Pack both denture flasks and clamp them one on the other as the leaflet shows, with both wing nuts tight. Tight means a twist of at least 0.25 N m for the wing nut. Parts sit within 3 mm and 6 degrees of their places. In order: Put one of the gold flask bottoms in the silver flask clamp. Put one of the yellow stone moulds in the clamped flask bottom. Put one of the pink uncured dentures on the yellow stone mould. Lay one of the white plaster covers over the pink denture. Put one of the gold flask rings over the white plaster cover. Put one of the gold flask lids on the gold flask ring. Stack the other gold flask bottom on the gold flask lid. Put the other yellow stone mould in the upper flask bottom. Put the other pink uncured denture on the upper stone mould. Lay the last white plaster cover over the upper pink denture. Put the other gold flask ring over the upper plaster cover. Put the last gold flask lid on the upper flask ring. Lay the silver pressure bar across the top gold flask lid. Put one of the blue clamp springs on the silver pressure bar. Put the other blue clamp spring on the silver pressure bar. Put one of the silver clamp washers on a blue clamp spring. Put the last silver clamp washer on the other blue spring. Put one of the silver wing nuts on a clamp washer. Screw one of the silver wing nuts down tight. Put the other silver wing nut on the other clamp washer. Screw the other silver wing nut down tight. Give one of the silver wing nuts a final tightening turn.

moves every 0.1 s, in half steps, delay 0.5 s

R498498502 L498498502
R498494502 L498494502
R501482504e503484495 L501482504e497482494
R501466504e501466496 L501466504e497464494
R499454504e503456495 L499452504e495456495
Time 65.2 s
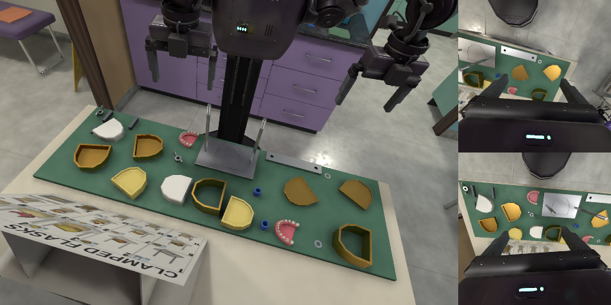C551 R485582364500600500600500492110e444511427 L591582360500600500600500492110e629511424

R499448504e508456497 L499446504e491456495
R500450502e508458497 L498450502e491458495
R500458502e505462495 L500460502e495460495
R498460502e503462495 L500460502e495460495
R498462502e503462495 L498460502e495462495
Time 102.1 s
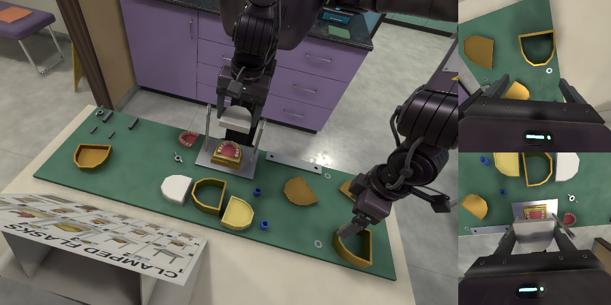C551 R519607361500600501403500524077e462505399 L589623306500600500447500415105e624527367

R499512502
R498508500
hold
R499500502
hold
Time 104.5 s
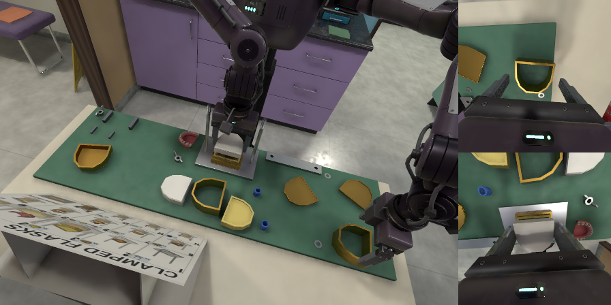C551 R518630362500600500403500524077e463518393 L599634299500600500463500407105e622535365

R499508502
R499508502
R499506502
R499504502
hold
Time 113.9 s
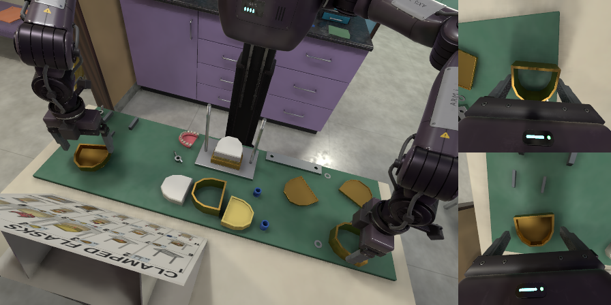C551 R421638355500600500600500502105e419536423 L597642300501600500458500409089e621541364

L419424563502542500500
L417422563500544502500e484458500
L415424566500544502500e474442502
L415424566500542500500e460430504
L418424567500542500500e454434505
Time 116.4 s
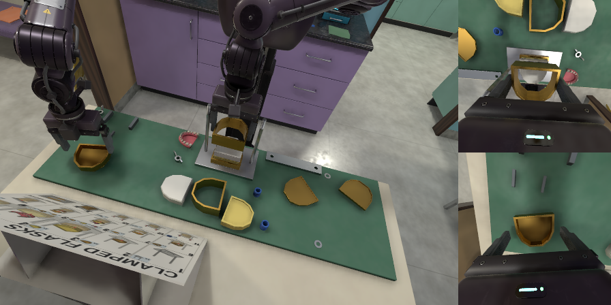C551 R421638355500600500600500502105e419536423 L517618362500600500403500525089e583512365

L503498503
L503498503
hold
hold
hold
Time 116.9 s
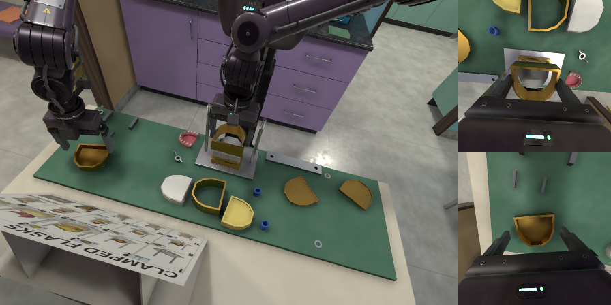C551 R421638355500600500600500502105e419536423 L517623361500600500403500524089e582515364

hold
hold
L506496501
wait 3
L503498503
L505502503498502500500
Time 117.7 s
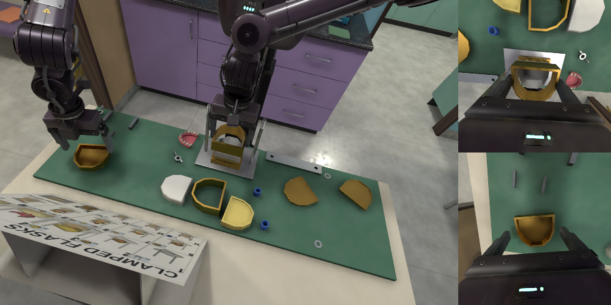C551 R421638355500600500600500502105e419536423 L517623361500600500403500524089e582516364

L505506503
L505506503
L502506501
L502506501
L502506501
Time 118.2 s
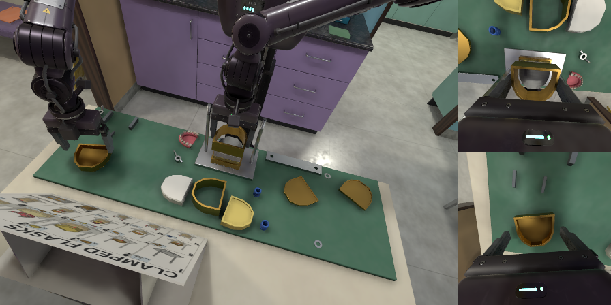C551 R421638355500600500600500502105e419536423 L518624361500600500403500524089e582516364

L502506501
L503506503
L503506503
L502506501
L502506501
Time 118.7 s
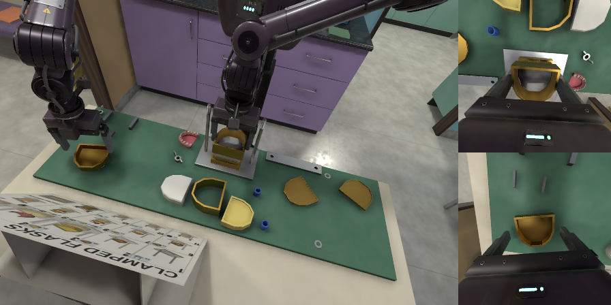C551 R421638355500600500600500502105e419536423 L518627361500600499403500525089e582517364

L502506501
L502506501
L503506503
L503508503
L503512503
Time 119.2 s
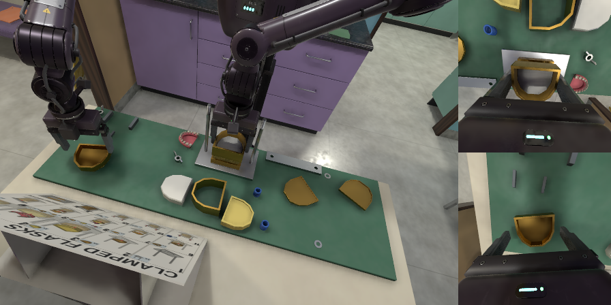C551 R421638355500600500600500502105e419536423 L518630361500600499403500525089e581519363

L502496501500500500500
hold
hold
hold
hold
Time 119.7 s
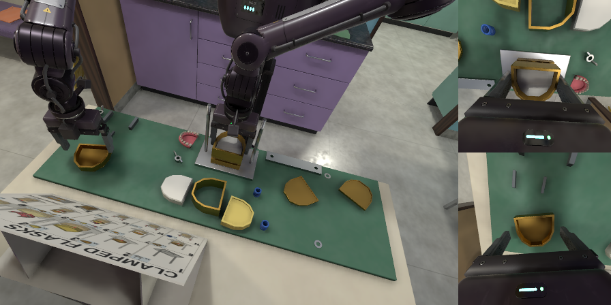C551 R421637355500600500600500502105e419536423 L518631361499600500403499525089e581520363

hold
L502498501
L502502501
L502504501
L502502501
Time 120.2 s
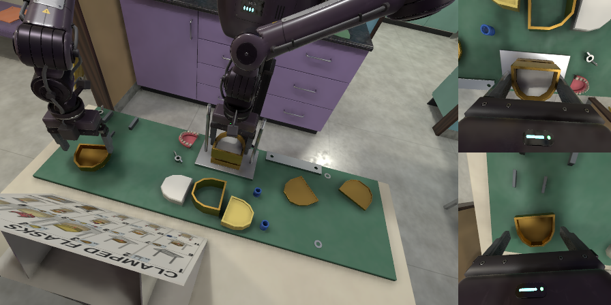C551 R421638355500600500600500502105e419536423 L518631361499600500403499525089e581520363

L502502501
L502502501
L502502501
L502502501
L502502501
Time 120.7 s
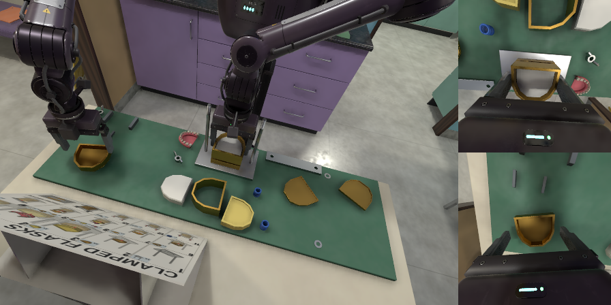C551 R421638355500600500600500502105e419536423 L518632361499600500403499525089e581521362

hold
L502502501
hold
hold
L503502503
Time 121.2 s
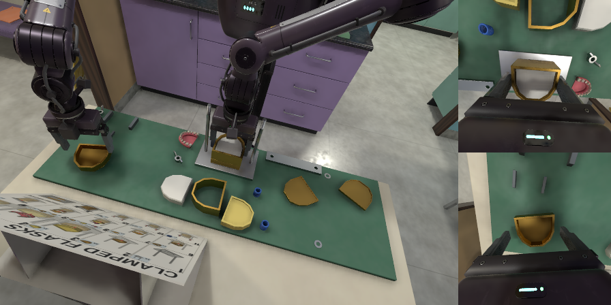C551 R421638355500600500600500502105e419536423 L518633361500600499403500525089e580522362

hold
L505502503
L506502501
L504502501
L504502499
L502502500
hold
L500502500
L499502502
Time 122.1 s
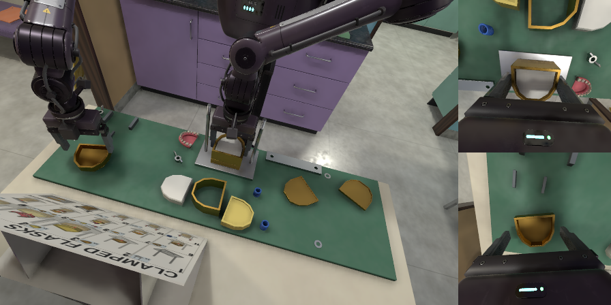C551 R421638355500600500600500502105e419536423 L518633361500600499403500525089e581522362

hold
L499500504
L499500506
L502502508
hold
L506500507
L508500506
